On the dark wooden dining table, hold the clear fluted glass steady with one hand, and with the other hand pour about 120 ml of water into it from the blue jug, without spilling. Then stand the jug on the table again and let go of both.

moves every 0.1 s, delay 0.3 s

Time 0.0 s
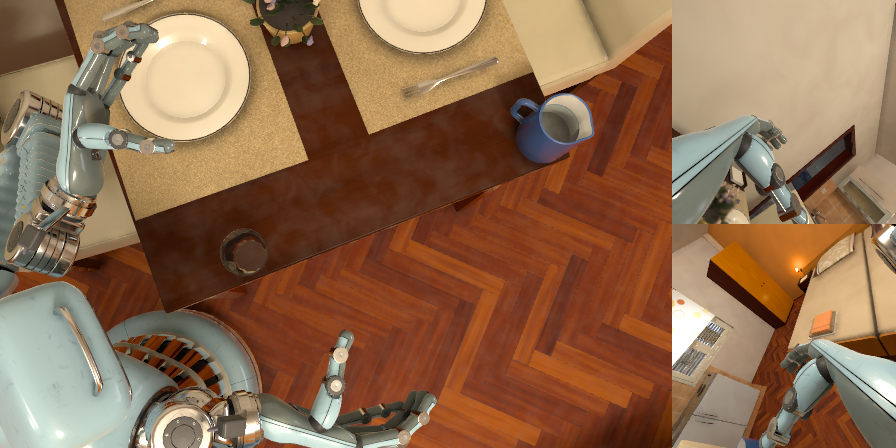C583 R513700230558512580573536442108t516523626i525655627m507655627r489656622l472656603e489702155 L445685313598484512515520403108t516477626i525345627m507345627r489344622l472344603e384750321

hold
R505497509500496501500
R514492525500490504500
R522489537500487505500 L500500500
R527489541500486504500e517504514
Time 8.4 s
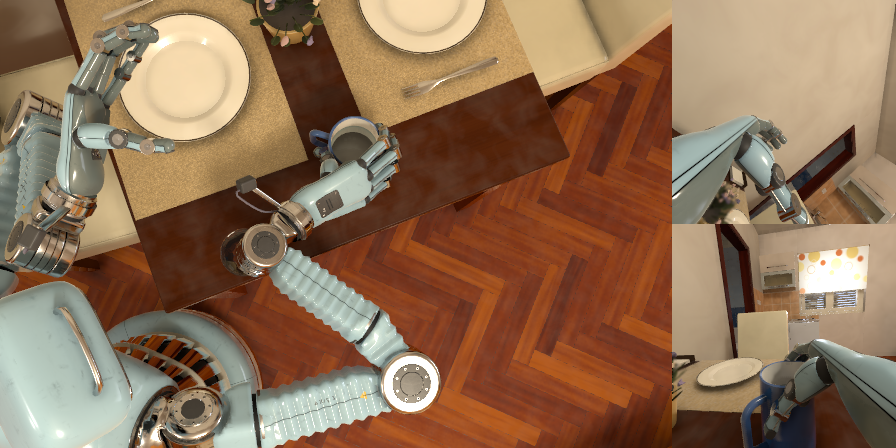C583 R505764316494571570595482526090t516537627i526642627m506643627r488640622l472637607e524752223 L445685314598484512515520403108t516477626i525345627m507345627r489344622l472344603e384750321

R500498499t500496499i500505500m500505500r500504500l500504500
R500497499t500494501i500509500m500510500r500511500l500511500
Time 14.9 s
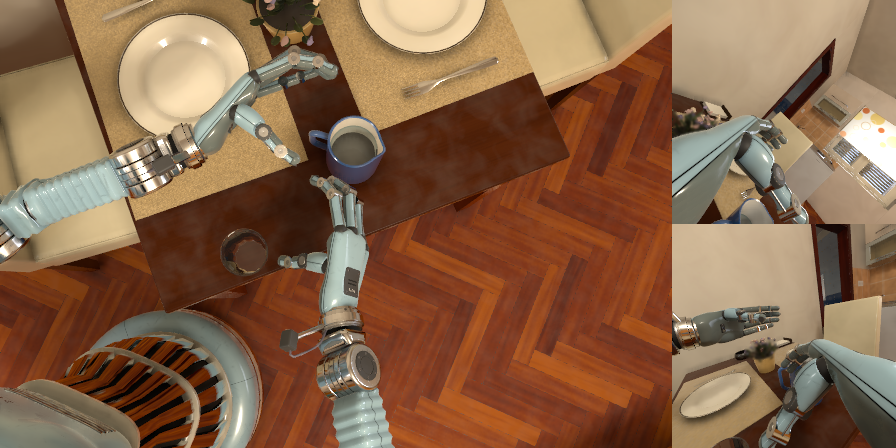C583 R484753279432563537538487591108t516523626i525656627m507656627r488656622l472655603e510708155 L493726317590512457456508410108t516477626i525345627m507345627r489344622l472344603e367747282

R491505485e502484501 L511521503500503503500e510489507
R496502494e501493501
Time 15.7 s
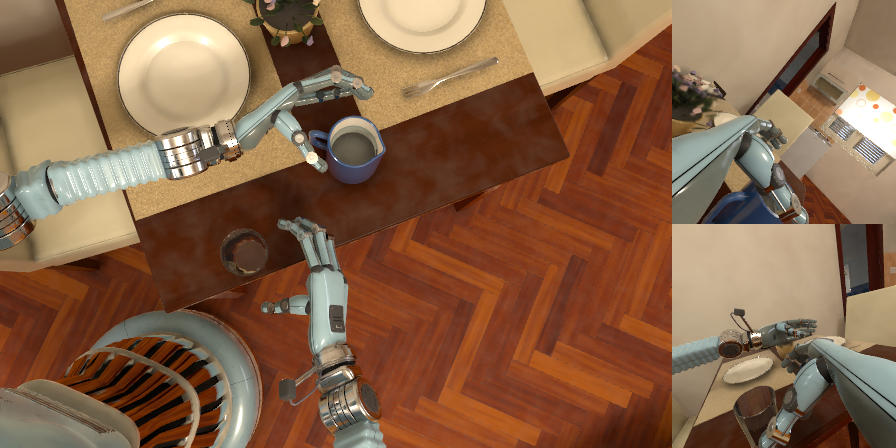C583 R476757266425561527525488596108t516523626i525656627m507656627r488656622l472655603e510700153 L502744318584517448447504415108t516477626i525345627m507345627r489344622l472344603e372740287

L500499499
hold
hold
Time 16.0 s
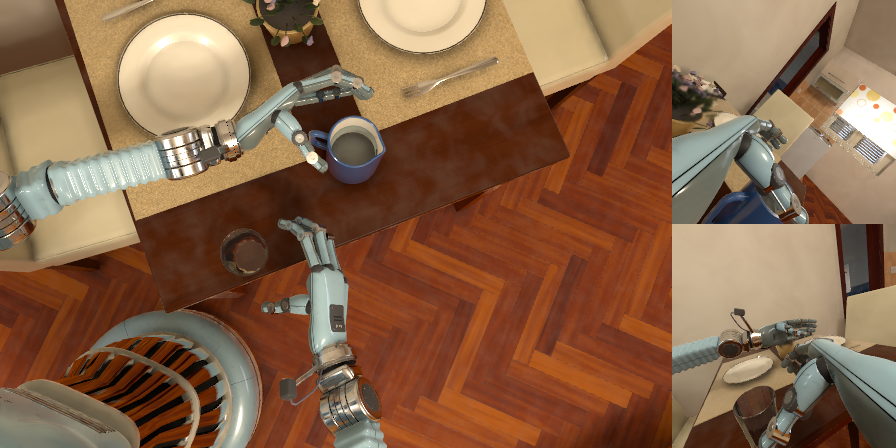C583 R476757266425561527525488596108t516523626i525656627m507656627r488656622l472655603e511700153 L502744318584517448447504415108t516477626i525345627m507345627r489344622l472344603e372740287

R493506502 L499512499
R486512504 L498526499
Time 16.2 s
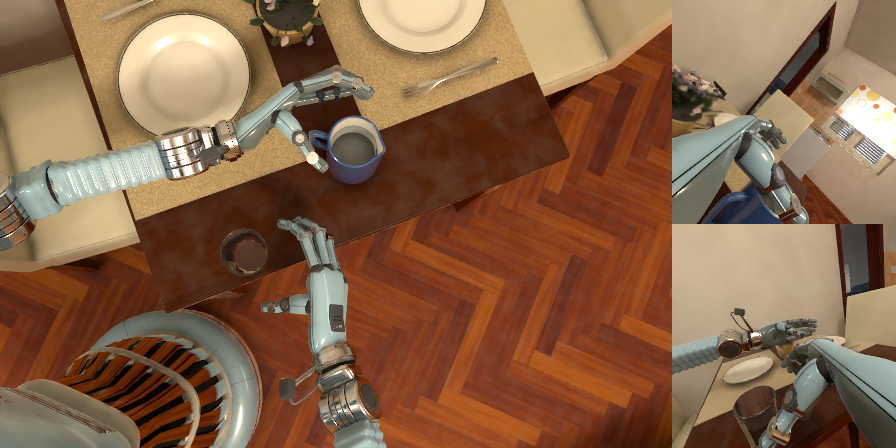C583 R476757266425561527525488596108t516523626i525656627m507656627r488656622l472655603e510700153 L502744318584517448447504415108t516477626i525345627m507345627r489344622l472344603e372740287

R483516505 L498534499
R483516505 L499535499
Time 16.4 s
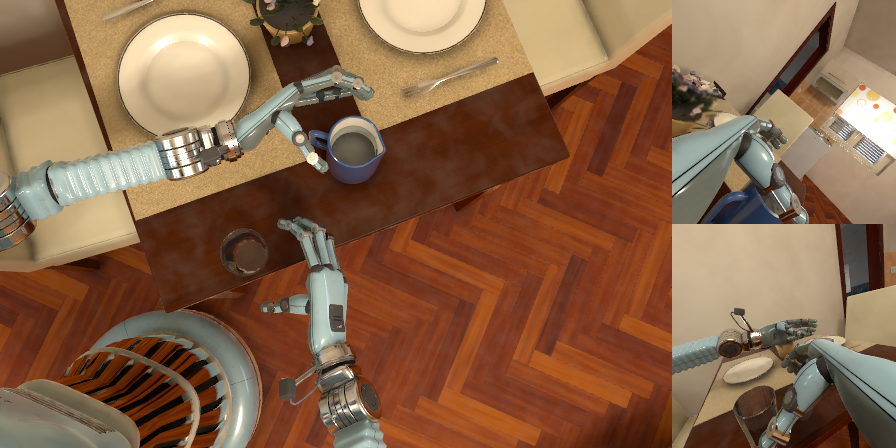C583 R475758266425561527525488596108t516523626i525656627m507656627r488656622l472655603e510702153 L502746317584517448447504415108t516477626i525345627m507345627r489344622l472344603e372741286

R484516505 L500534498
R485515505 L502531498
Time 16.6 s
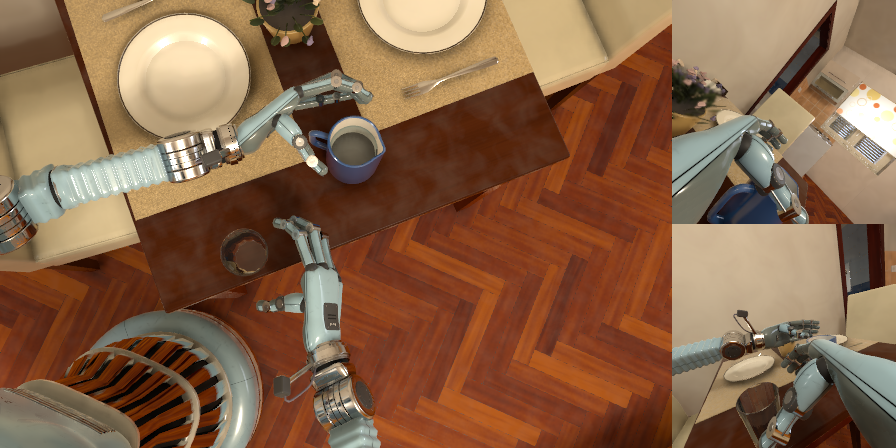C583 R472761267425561527525488596108t516523626i525656627m507656627r488656622l472655603e509708153 L501751317584517448447504415108t516477626i525345627m507345627r489344622l472344603e373743284

R486513504 L504526497
R488511503 L506521496
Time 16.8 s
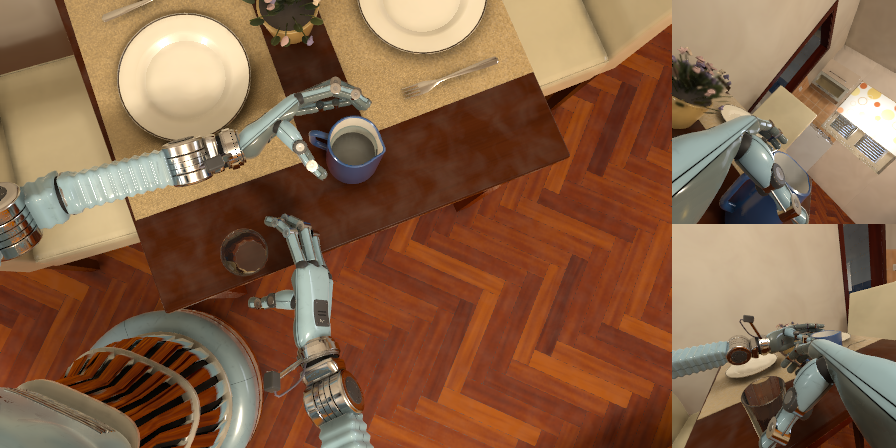C583 R469765268425561527525488596108t516523626i525656627m507656627r488656622l472655603e508714154 L501759317584517448447504415108t516477626i525345627m507345627r489344622l472344603e375745282

R491509503 L507516496
R493507503t500505500i500494500m500494500r500494500l500495503 L507511496t500495500i500506500m500506500r500506500l500503503
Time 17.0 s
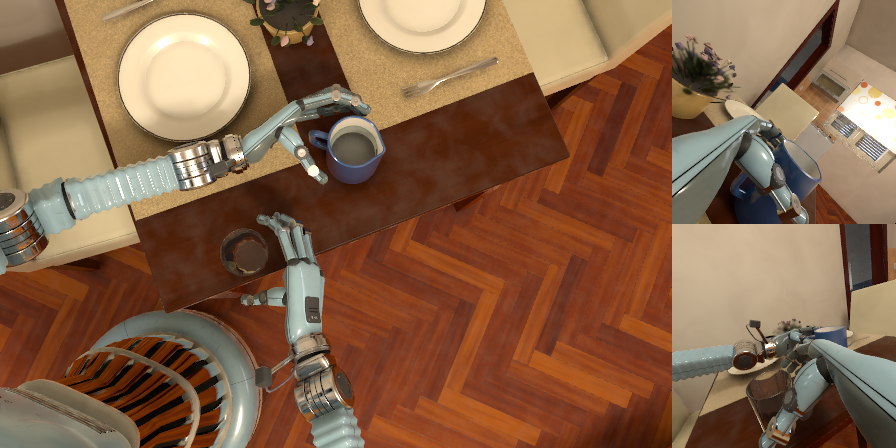C583 R465768269425561527525488596108t516523626i525656627m507656627r488656622l472655603e507719154 L502765317584517448447504415108t516477626i525345627m507345627r489344622l472344603e377746280

R495504501t500509502i500487500m500488500r500488500l500485503 L505505497t500491502i500512500m500512500r500512500l500509503
R498502500t500510501i500488500m500488500r500488500l500486502 Lt500490501i500512500m500512500r500512500
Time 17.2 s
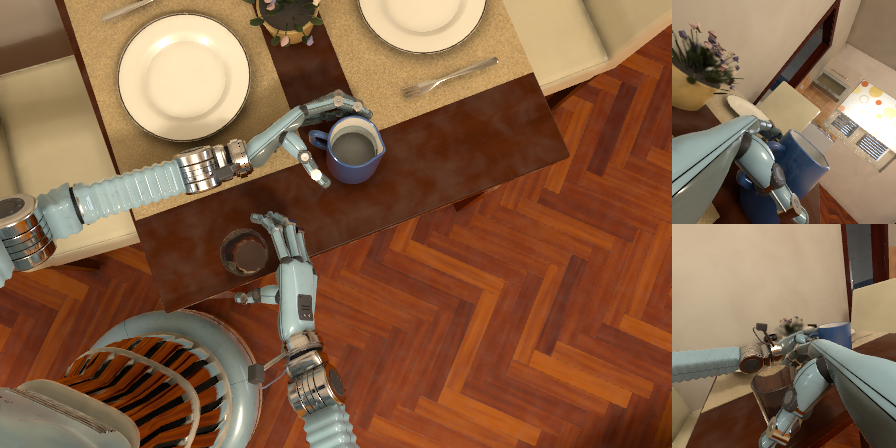C583 R463770270425561527525488596108t516523626i525656627m507656627r488656622l472655603e505722155 L503770316584517448447504415108t516477626i525345627m507345627r489344622l472344603e380746278

R499501500t500510500i500488500m500488500r500488500l500489499 L501500499t500490500i500512500m500512500r500512500l500512500
Rt500512500i500488500m500488500r500488500l500490499 Lt500489500i500500501m500500501r500505500l500504499
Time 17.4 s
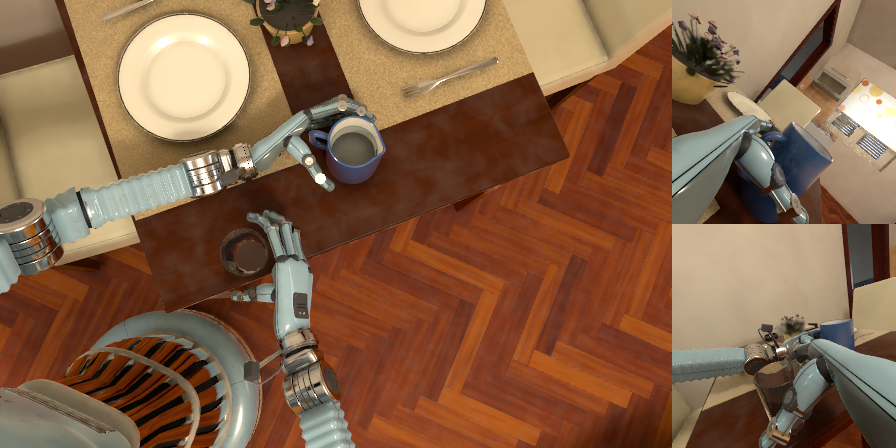C583 R462772271425561527525488596108t516526627i525651628m507652627r488653622l472651606e505724155 L505772315584517448447504415108t516474627i525349628m506349627r489348622l472346605e382746277

R498500500i500488500m500488500r500488500l500496499 L501500498t500495502i500501501m500499500r500501500
R498501500i500501500m500495500r500495500l500496500 Lt500492501i499506502m500501501r500502500
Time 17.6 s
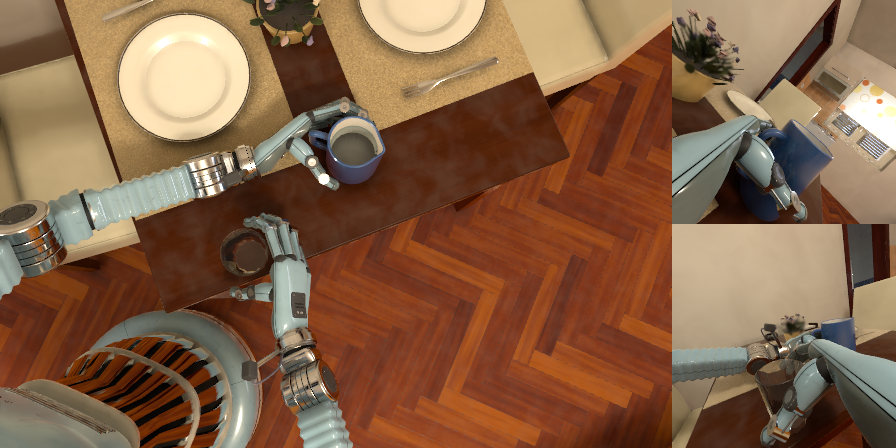C583 R462772271425561527525488596091t517534628i525641627m506642627r488642622l472639607e505724155 L505772315584517448447504415092t516466628i525358627m507357627r489358622l472356607e383746277

Rt500505498i500504500m500495500r500495500l500498500 Lt501483500i499514502m500507500r500505501
Rt500496500i500495500m500499500r500495500l500496500 Lt501481500i499515502m500508501
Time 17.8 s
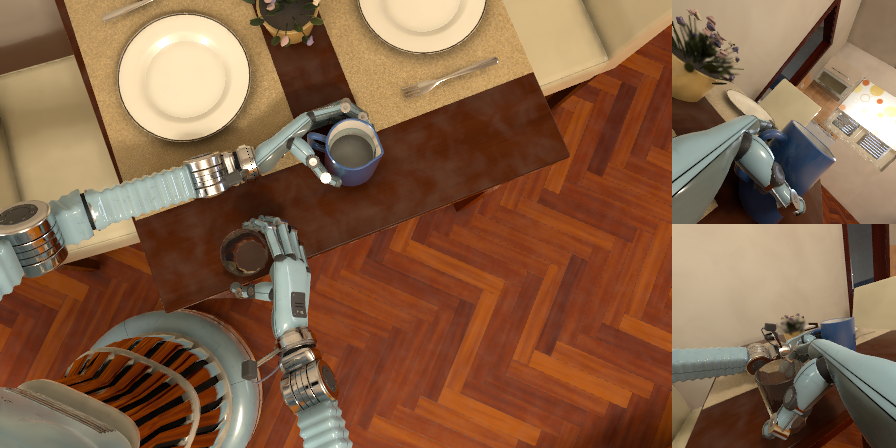C583 R461772271425561527525488596078t516539629i525633627m506633627r488634622l472633606e504725155 L505772314584517448447504415091t516464629i525357628m507356628r489358622l472358606e383746277

Rt500503502i499487501m500495500 Lt501481501i499516501m500509500l500501500
Rt500512502i499483500m500492499 L501500500
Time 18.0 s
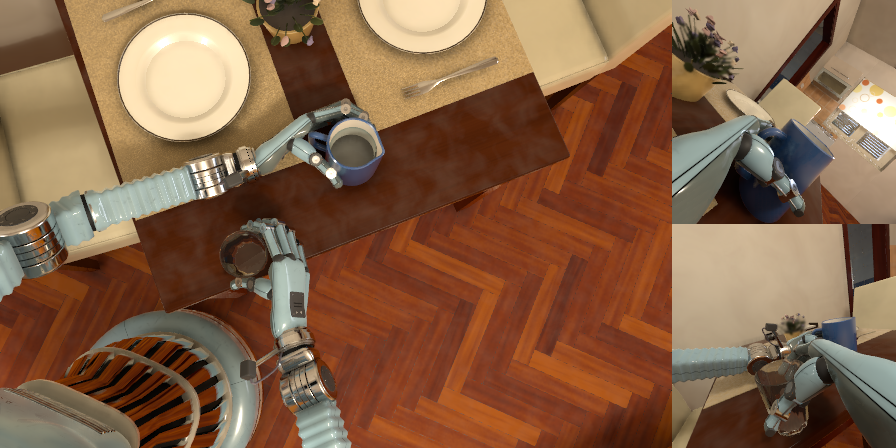C583 R461772271425561527525488596077t517541628i525636627m506632627r488632622l472632606e504725155 L505772314584517449447504415090t516463629i525358628m507356628r489358622l472357606e383746276

Rt500517501i499485500 Li499517502
Rt500516500i499485499m500494499r500499500l500499500
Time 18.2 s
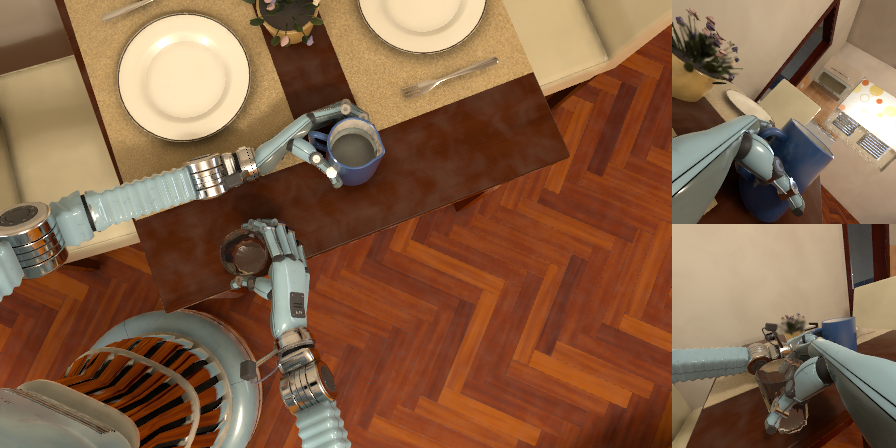C583 R461772271426561527525488596077t516539628i525633627m506631627r488628622l472630606e504725155 L505772314584517449447504415091t516464628i525357628m507356628r489357622l472357606e383746276

Rm500493500
Rr500499500 L498495501
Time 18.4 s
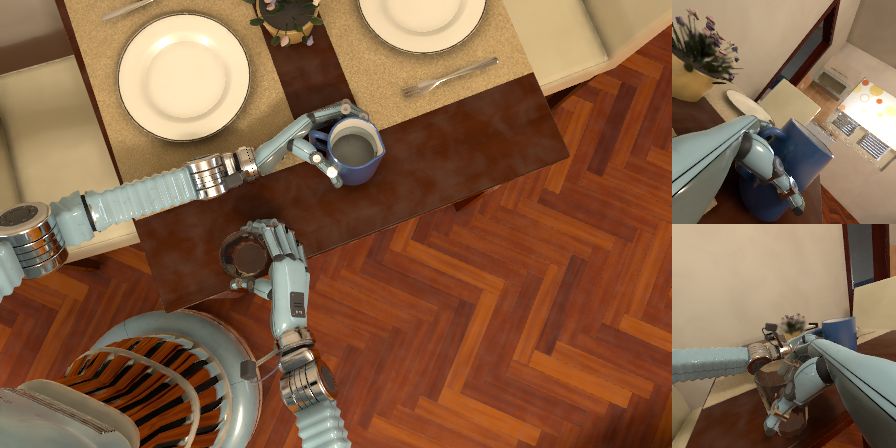C583 R461772271426561527525488596070t516543629i525630628m506628627r489627622l472629606e504725155 L505772314584517449447504415090t516463628i525357628m507356627r489357622l472358606e383746276

L494486501500501500500
L488479504500502499500
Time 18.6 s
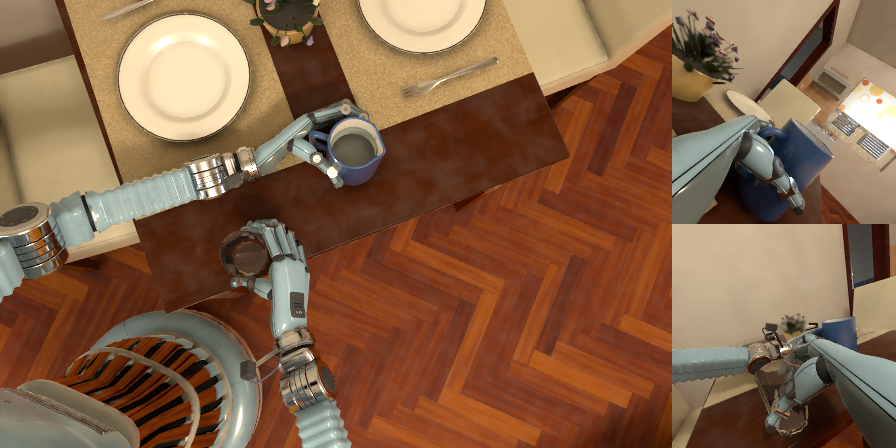C583 R461773271425561527525488596070t516545629i525631628m506629627r489627622l472629606e504725155 L505772314584518449447504415090t516463628i525357628m507356627r489357622l472358606e383746276

L479479508500504499500
L470484511500506500500
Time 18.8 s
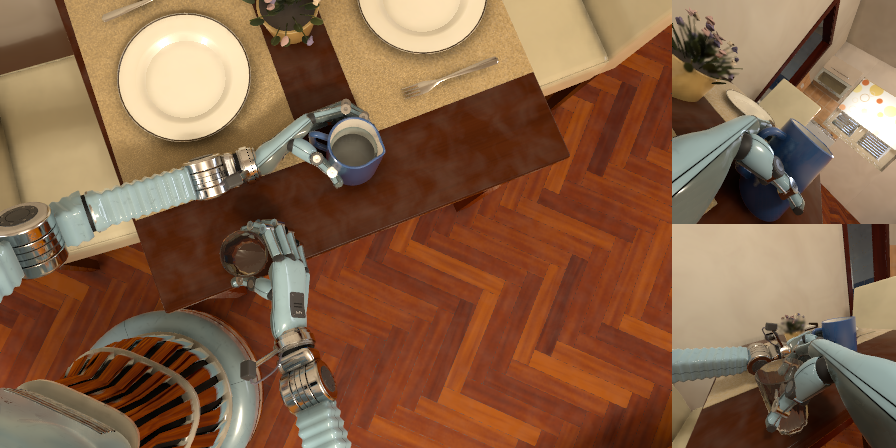C583 R461773271425561527525488596070t516545629i525632627m507630627r489626622l472629606e504725155 L504771315584518448447504415090t516462628i524357628m506356627r488357622l472358606e380746277

L464487511500507500500
L460490509500508499500
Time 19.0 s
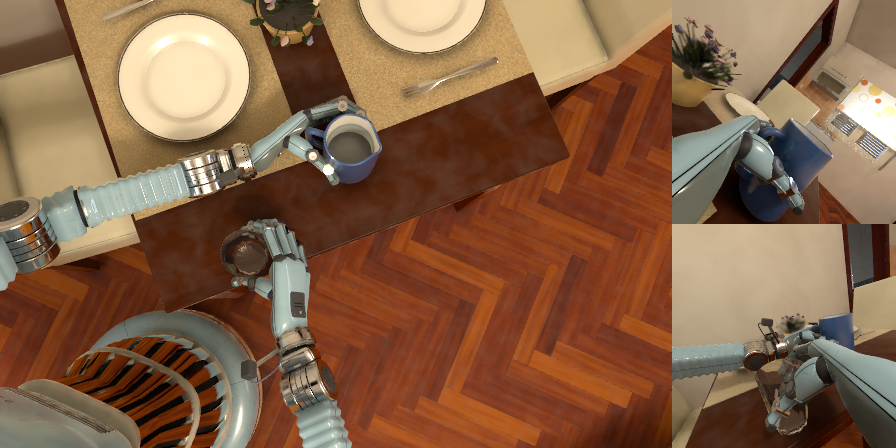C583 R461773271425561527525488596070t516545629i525632627m507630627r489626622l472629606e504725155 L502767315583518447446504416090t516462628i524357628m506356627r488357622l472358606e375745282

L458495507500509499500
L457496504501509499500
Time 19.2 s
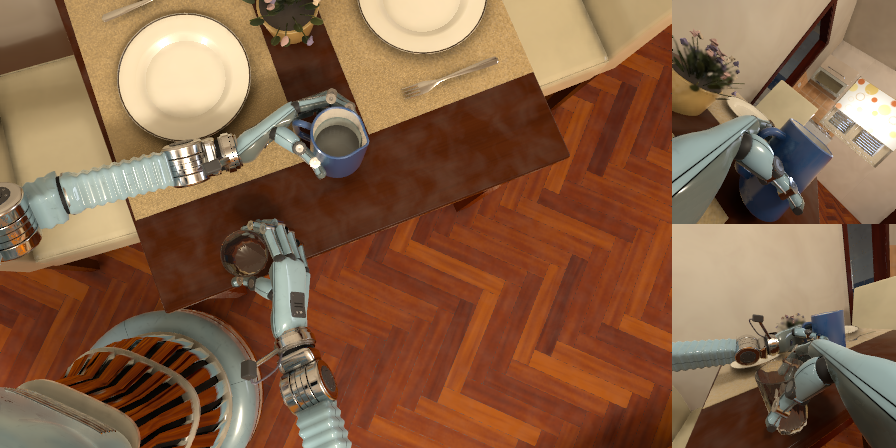C583 R461773271425561527525488596070t516545629i525632627m507630627r489626622l472629606e504725155 L495764318580518443442504419090t516462628i524357628m506356627r488357622l472358606e367741288

L457497499501509500500
L458497494500509500500
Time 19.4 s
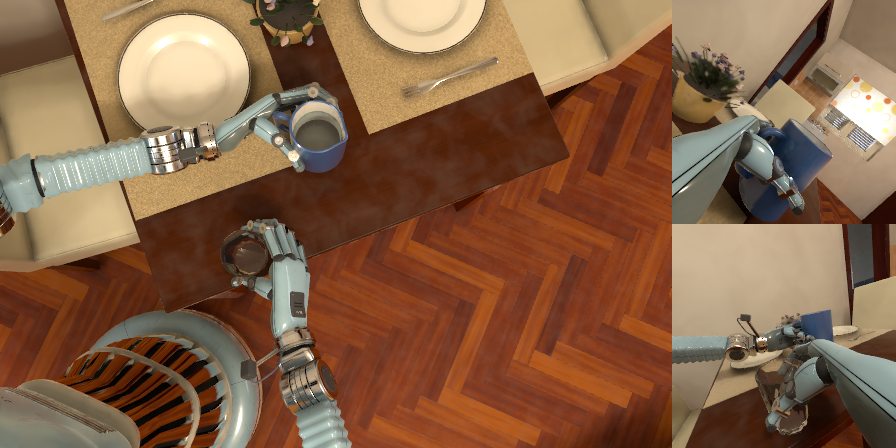C583 R461773271425561527525488596070t516545629i525632627m507630627r489626622l472629606e504725155 L486763319577518439438504422090t516462628i524357628m506356627r488357622l472358606e360736292

L459497491500510499500
L460497487501510500500
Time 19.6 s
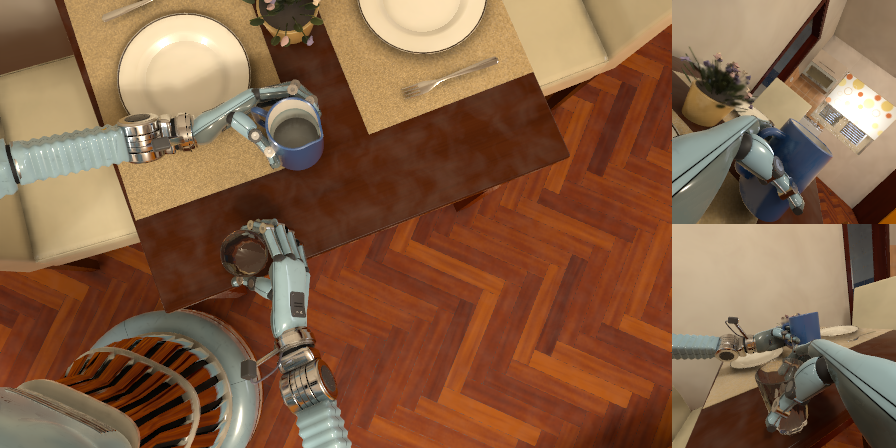C583 R461773271425561527525488596070t516545629i525632627m507630627r489626622l472629606e504725155 L476763320573518434433504426090t516462628i524357628m506356627r488357622l472358606e352732295

L462496482502510503500
L466494477504510505500
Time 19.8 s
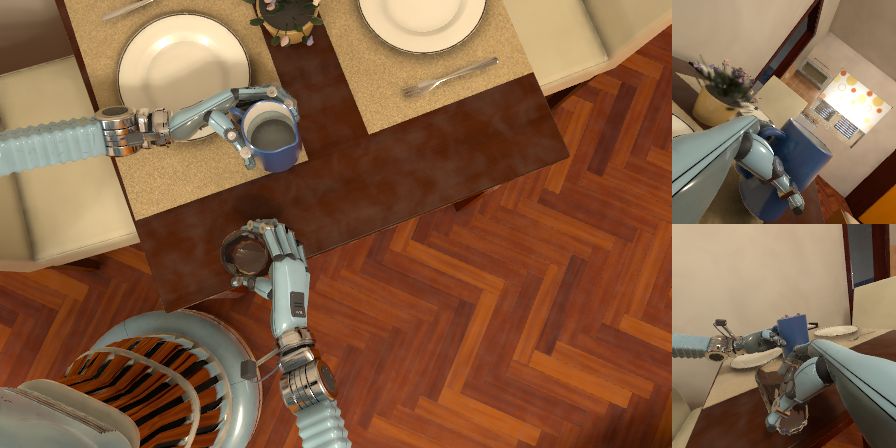C583 R461773271425561527525488596070t516545629i525632627m507630627r489626622l472629606e504725155 L467763318569518430428504430090t516462628i524357628m506356627r488357622l472358606e345728297

L471492474507510507500
L477491474509509509500
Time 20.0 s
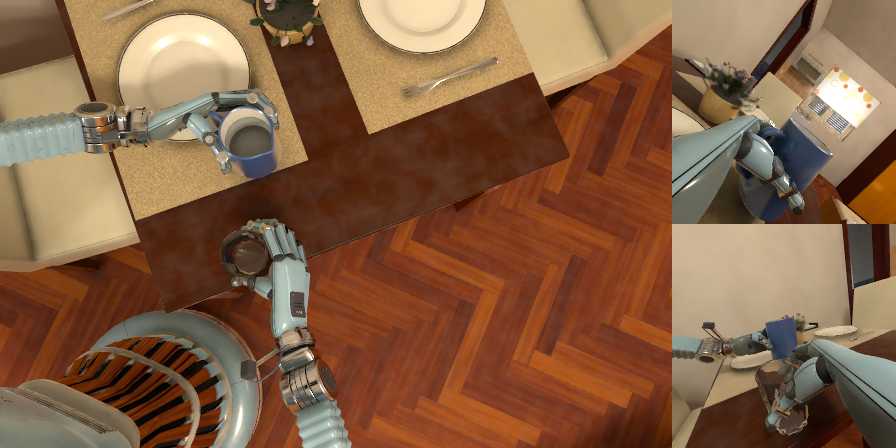C583 R461773271425561527525488596070t516545629i525632627m507630627r489626622l472629606e504725155 L458763315564519425424504436090t516462628i524357628m506356627r488357622l472358606e338724298

L483491475510508510500
L490490476511508511500
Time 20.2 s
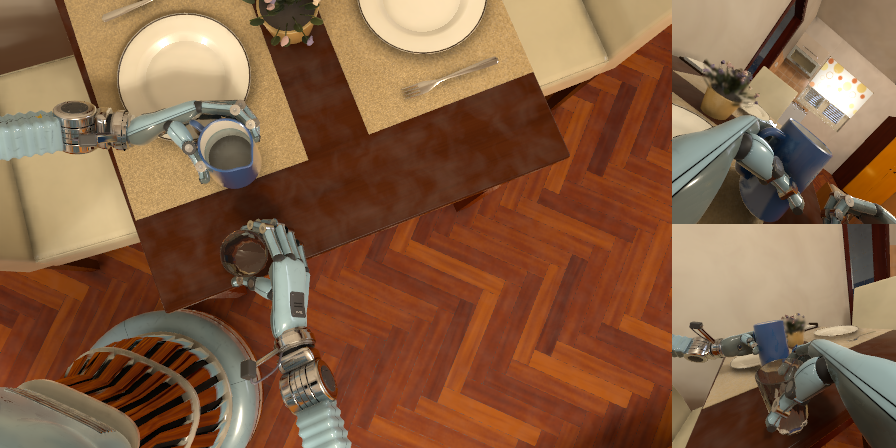C583 R461773271425561527525488596070t516545629i525632627m507630627r489626622l472629606e504725155 L451763309558525422419502441090t516462628i524357628m506356627r488357622l472358606e332718298

L495490478511507511500
Rt502513501i499483500 L498490482511506510500
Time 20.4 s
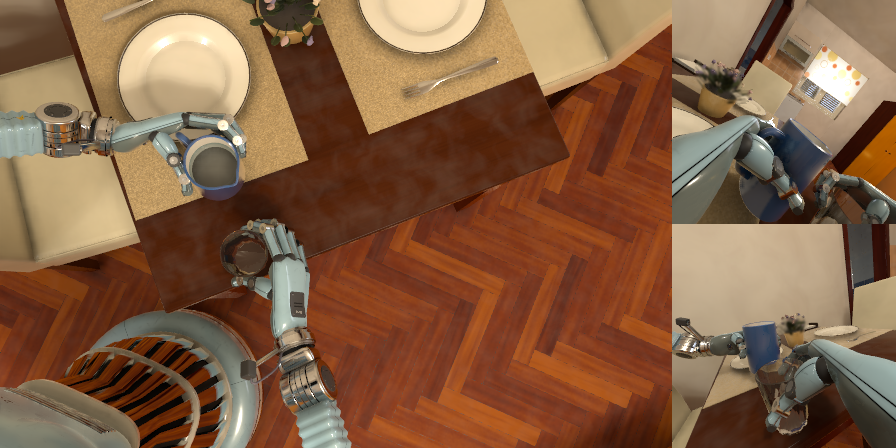C583 R461773271425561527525488596070t516545629i525632627m507630627r489626622l472629606e504725155 L446762304551534421416500446090t516462628i524357628m506356627r488357622l472358606e329711299

L500490484512505510500
L503490487513504511500
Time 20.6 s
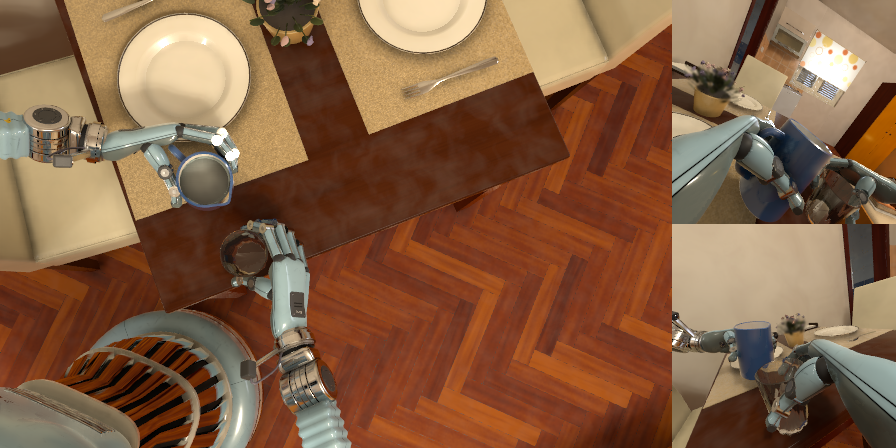C583 R461773271425561527525488596070t516545629i525632627m507630627r489626622l472629606e504725155 L444760297542547422413496451090t516462628i524357628m506356627r488357622l472358606e328704301

L504491489512503510500
L504491491511502509500
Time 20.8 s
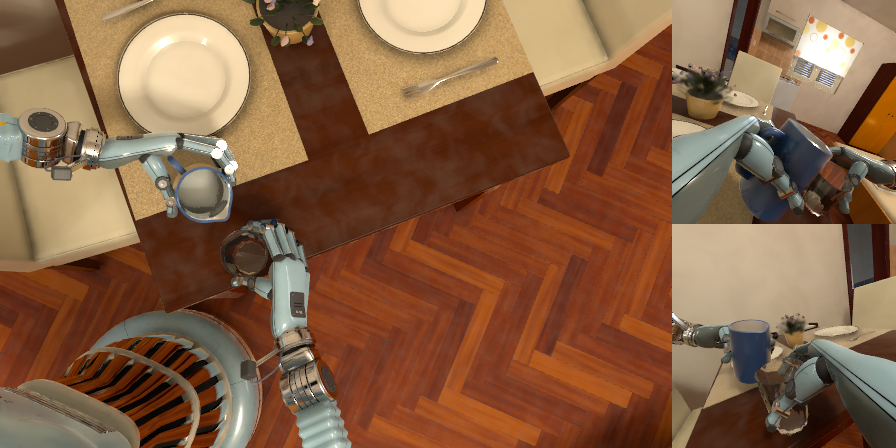C583 R461773271426561527525488596068t516546630i525632628m507630627r489626622l472629606e504725155 L443759294535557426412494453090t516462628i524357628m506356627r488357622l472358606e329696302

L504492493511501509500
L504493494509501508500
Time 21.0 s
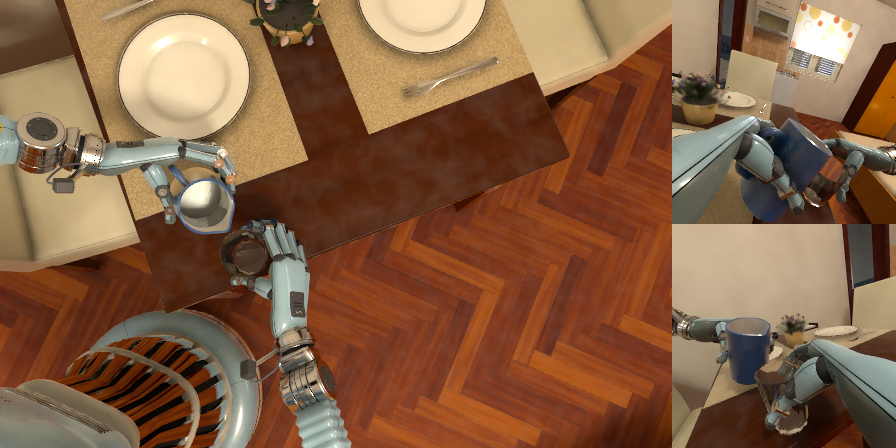C583 R461773271425561527525488596068t517547630i525632628m507629627r489626622l472629606e504725155 L444758291529566431411491454090t516462628i524356628m506356627r488357622l472358606e333688304

L503494496507501506500
L502496498505501503500
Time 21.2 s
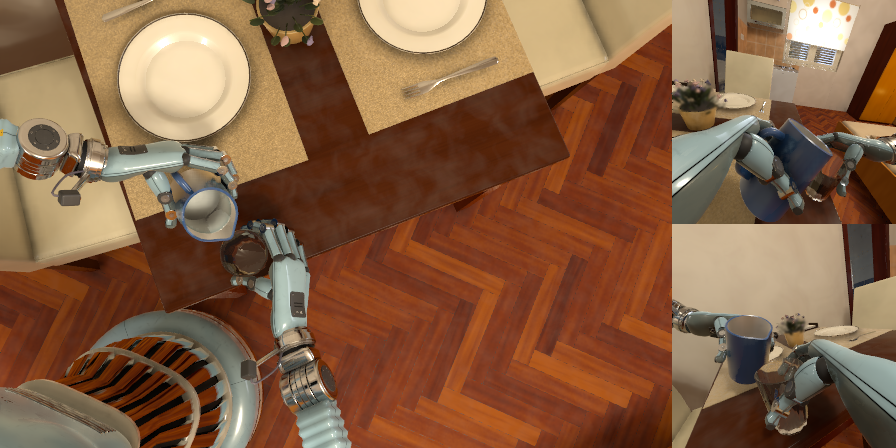C583 R461773271426561527525488596068t517547630i525632628m507629627r489626622l472629606e504725155 L444757290525571435412489454090t516462628i524356628m506356627r488357622l472358606e337681304

hold
L500498500501500501500t500482502i500517502
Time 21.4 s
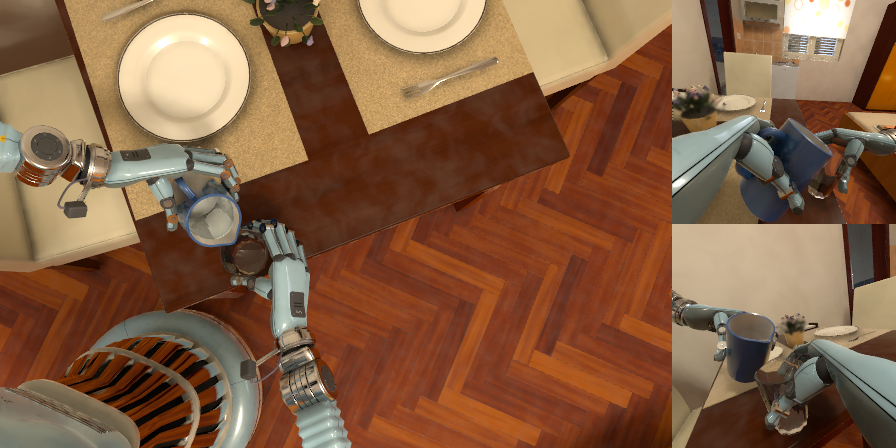C583 R461773271425561527525488596068t517547630i525632628m507629627r489626622l472629606e504725155 L445757289520577440412487454090t516462629i524356628m506356627r488357622l472358606e341675304

hold
hold
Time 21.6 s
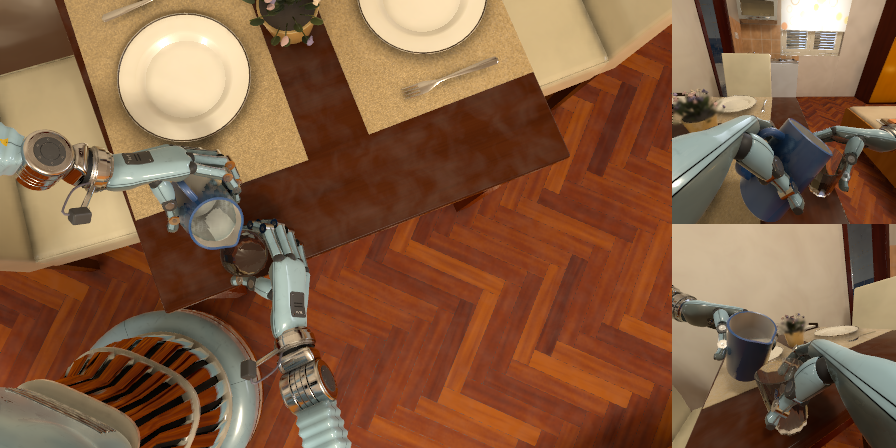C583 R461773271426561527525488596068t517547630i525632628m507629627r489626622l472629606e504725155 L446757289519579441412487454090t516462629i524356628m506356627r488357622l472358606e342674304

L499498500
hold
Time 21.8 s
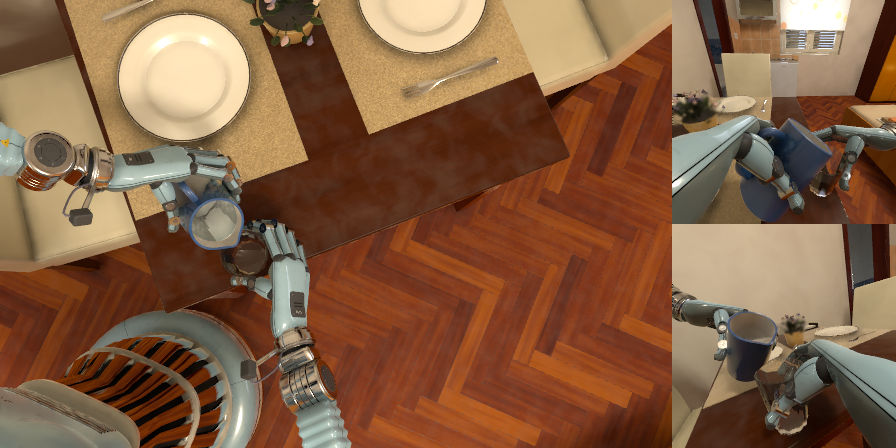C583 R461773271426561527525488596068t517547630i525632628m507629627r489626622l472629606e504725155 L446757289519579442412487454086t515459630i524357628m506356627r488357622l472358606e343674304

hold
hold
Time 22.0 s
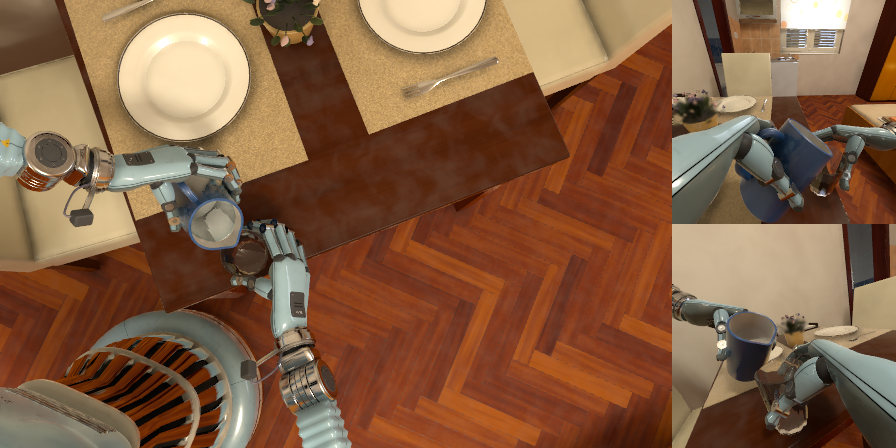C583 R461773271426561527525488596068t517547630i525632628m507629627r489626622l472629606e504725155 L445757289519579442412487454085t515458630i524357628m506356627r488357622l472358606e342674304

hold
hold
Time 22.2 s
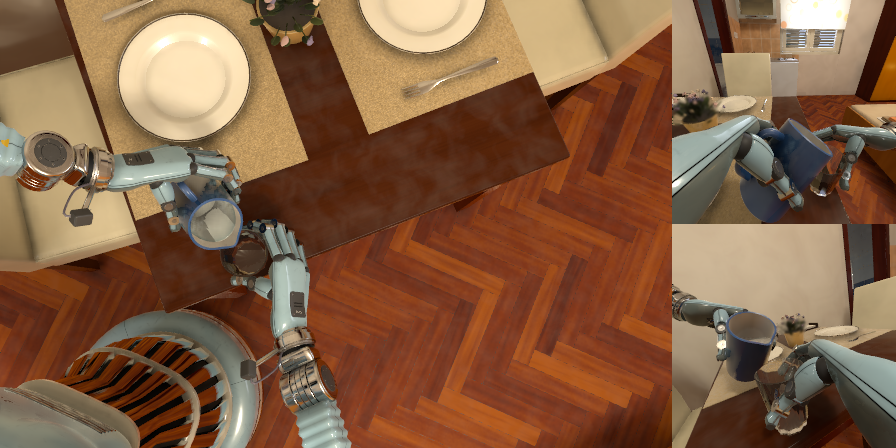C583 R461773271426561527525488596068t517547630i525632628m507629627r489626622l472629606e504725155 L445757289519579442412487454085t515458630i524357628m506356627r488357622l472358606e342674304

hold
hold
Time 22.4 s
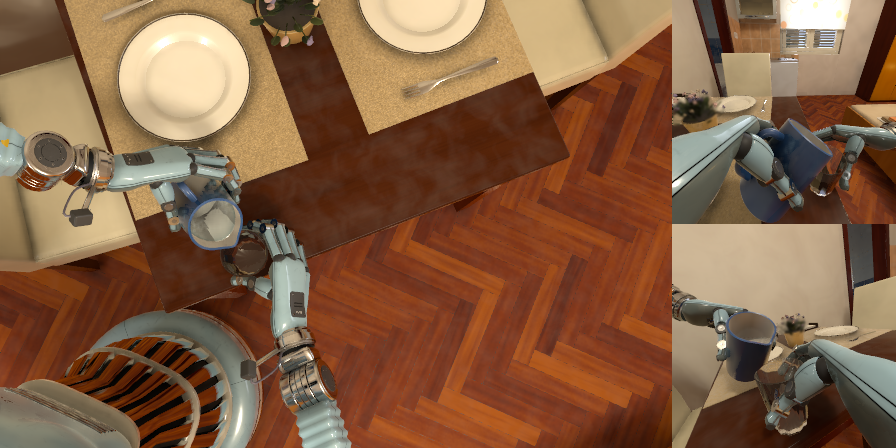C583 R461773271426561527525488596068t517547630i525632628m507629627r489626622l472629606e504725155 L445757289519579442412487454085t515458630i524357628m506356627r488357622l472358606e342674304

hold
L501498500502500501500
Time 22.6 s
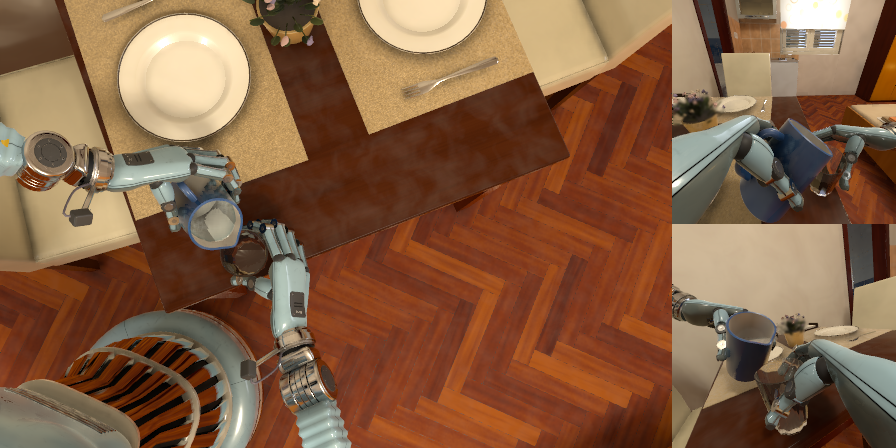C583 R461773271426561527525488596068t517547630i525632628m507629627r489626622l472629606e504725155 L445757289519579442412487454085t515458630i524357628m506356627r488357622l472358606e342674304

L502498500505501503500
L503496498508501506500
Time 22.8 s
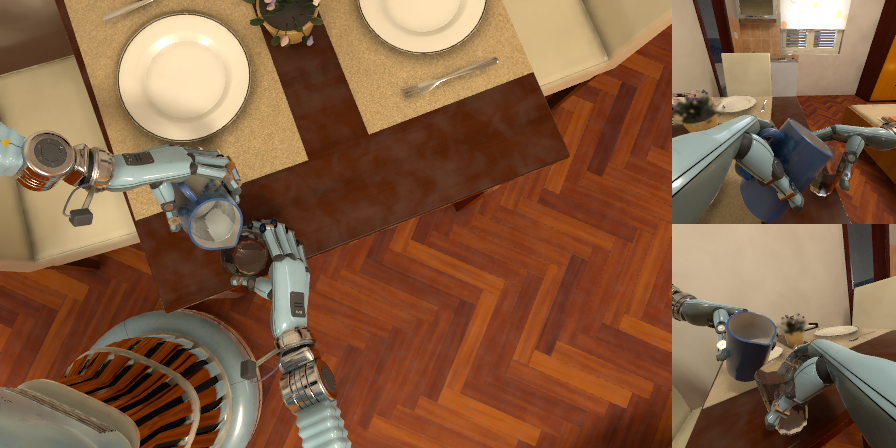C583 R461773271426561527525488596068t517547630i525632628m507629627r489626622l472629606e504725155 L445757289519579442412487454085t515458630i524357628m506356627r488357622l472358606e342674304

L504494496511501509500
L504492495513501511500i500517502m499510501
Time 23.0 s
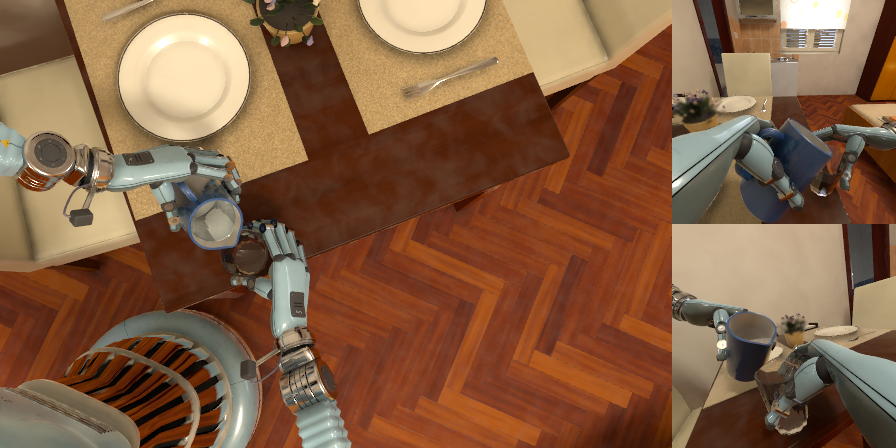C583 R461773271426561527525488596068t517547630i525632628m507629627r489626622l472629606e504725155 L446757289518580443412487453085t515458630i524357628m506356627r488357622l472358606e344672304

L503491496513500511500e539458484
L501492498510500508500e530468485
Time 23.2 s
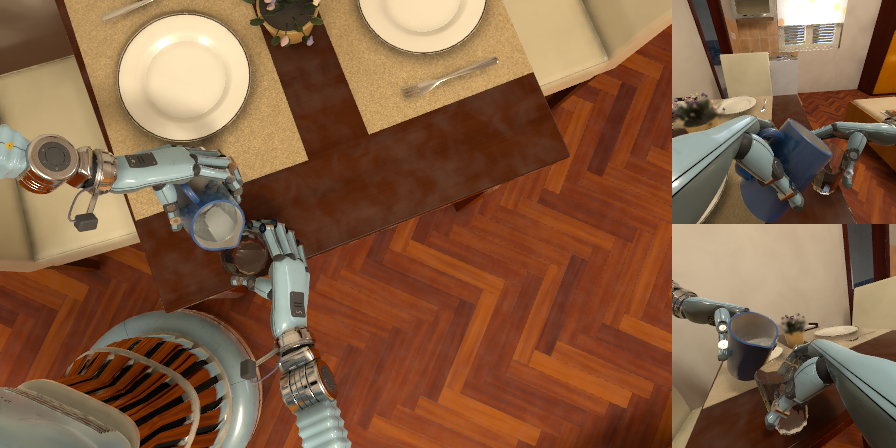C583 R461773271426561527525488596068t517547630i525632628m507629627r489626622l472629606e504725155 L446756289513585448413485453085t515458630i525357628m506356627r488357622l472358606e350665303

L500494500507500505500e521479488
L500496500504500503500e515486491
